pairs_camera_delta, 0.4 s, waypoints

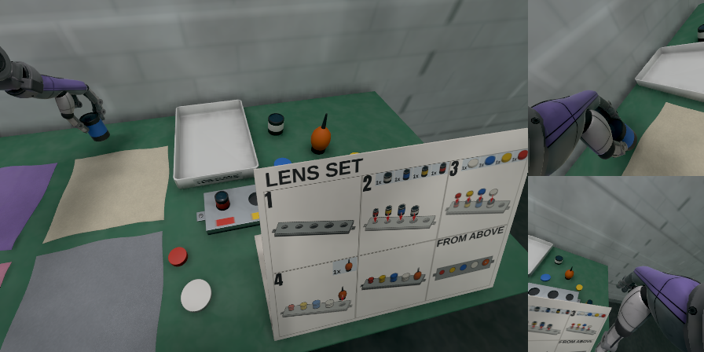R 319 -118 148, 0 64 77, 21 -75 63, 96, tips 15 -12 123, 21 106 124, 4 106 125, -13 107 122. L -430 -135 592, 0 64 77, -20 75 -63, 35, tips 15 -23 124, 23 -74 125, 6 -73 125, -10 -43 56. Base. Head 12 50. Camera 483, 0 -64 -77

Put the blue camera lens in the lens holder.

R: position x=+0 y=+0 z=+0 thumb thumb_x=+0 thumb_y=+0 thumb_z=+0 ring ring_x=+0 ring_y=+0 ring_z=+0 | L: position x=+151 y=+29 z=-24 rotation rx=-0.1 ry=+16.3 rz=+19.3 grip=-15 thumb thumb_x=+1 thumb_y=-17 thumb_z=-4 index index_x=-1 index_y=+8 index_z=-2 middle middle_x=+0 middle_y=+8 middle_z=-2 ring ring_x=+0 ring_y=+0 ring_z=+0
